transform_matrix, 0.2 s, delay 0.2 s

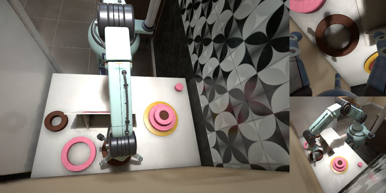R 618 48 81, 0 0 -100, -55 84 0, 142, tips 0 -96 138, 83 48 138, -83 48 138. Base. Camera 663 33 792, -39 17 -91, 5 98 17
matrix: -0.838 -0.546 -0.002 0.618 -0.546 0.838 0.004 0.048 0.000 0.004 -1.000 0.081; gripper: 0.142; thumb: 0.000 -0.096 0.138; index: 0.083 0.048 0.138; middle: -0.083 0.048 0.138
base: 0.000 0.000 0.000

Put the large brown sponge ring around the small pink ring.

matrix: -0.838 -0.546 -0.002 0.614 -0.546 0.838 0.001 0.038 0.001 0.002 -1.000 0.052; thumb: 0.000 -0.095 0.138; middle: -0.083 0.047 0.138
